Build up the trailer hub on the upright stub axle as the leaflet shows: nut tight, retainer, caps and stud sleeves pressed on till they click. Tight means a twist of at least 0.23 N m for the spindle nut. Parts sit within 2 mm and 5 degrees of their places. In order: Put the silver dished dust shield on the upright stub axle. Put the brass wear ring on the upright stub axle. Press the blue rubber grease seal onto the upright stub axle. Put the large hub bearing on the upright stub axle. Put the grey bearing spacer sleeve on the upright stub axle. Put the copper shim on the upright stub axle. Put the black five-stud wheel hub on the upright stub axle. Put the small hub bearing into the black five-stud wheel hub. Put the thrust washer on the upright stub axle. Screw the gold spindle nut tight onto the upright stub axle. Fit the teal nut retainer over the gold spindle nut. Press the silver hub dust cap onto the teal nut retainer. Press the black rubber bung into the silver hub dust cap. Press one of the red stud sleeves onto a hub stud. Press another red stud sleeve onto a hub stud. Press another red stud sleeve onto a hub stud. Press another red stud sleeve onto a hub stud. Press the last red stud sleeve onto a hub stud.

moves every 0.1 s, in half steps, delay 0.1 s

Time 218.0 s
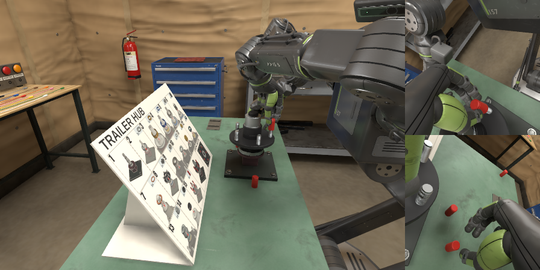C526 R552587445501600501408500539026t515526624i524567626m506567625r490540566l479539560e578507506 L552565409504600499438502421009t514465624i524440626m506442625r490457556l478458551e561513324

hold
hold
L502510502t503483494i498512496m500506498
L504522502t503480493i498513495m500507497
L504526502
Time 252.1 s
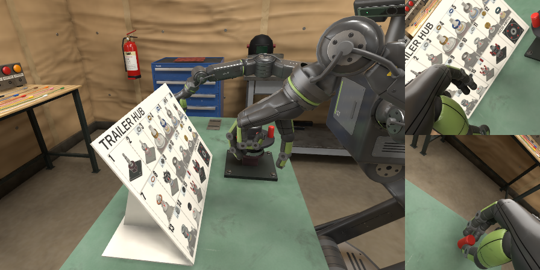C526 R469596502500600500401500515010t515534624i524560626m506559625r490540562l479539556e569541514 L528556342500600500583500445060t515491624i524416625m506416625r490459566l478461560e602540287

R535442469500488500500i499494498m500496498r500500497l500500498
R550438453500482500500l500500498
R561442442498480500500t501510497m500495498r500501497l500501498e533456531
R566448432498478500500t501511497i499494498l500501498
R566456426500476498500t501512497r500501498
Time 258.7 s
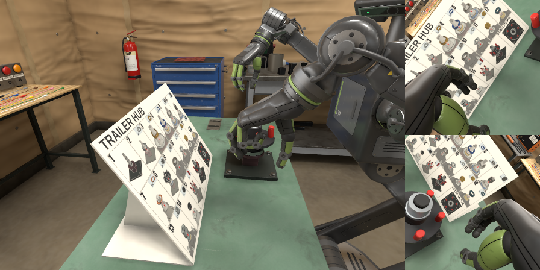C526 R539544443501600499407500462025t514527624i523566625m506567625r490541566l478540559e593507524 L528556342500600500583500445060t515491624i524416625m506416625r490459566l478461560e602540287

R534464565504516500500l501499501e551492532
R527472552504512500500e538496523
R515484529502506500500
hold
R500498502
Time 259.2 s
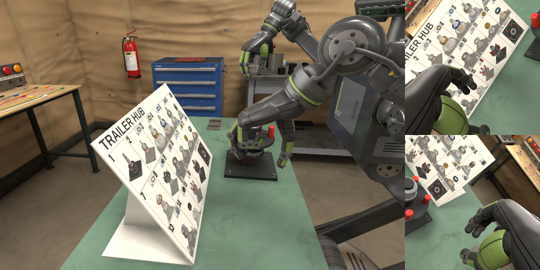C526 R545538454501600500404501471025t514527624i523566625m506567625r490540566l479539560e602506529 L528556341500600500583500445060t515491624i524416625m506416625r490459566l478461560e602540287

hold
R500498502
hold
hold
hold
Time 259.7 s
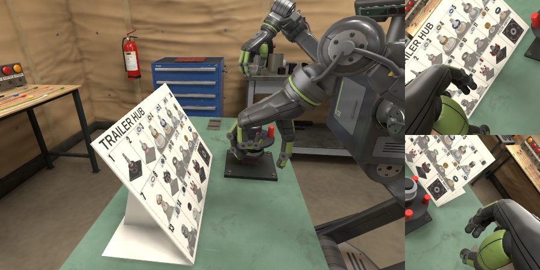C526 R544538454501600501404501471025t514527624i523566625m506567625r490540566l479539560e602506529 L528556341500600500583500445060t515491624i524416625m506416625r490459566l478461560e602540287

hold
hold
hold
hold
hold
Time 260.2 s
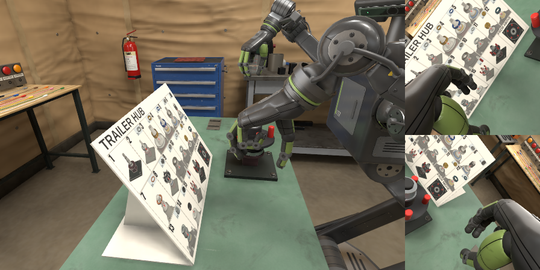C526 R544538454501600501404501471025t514527624i523566625m506567625r490540566l479539560e602506529 L528556341500600500583500445060t515491624i524416625m506416625r490459566l478461560e602540287

done
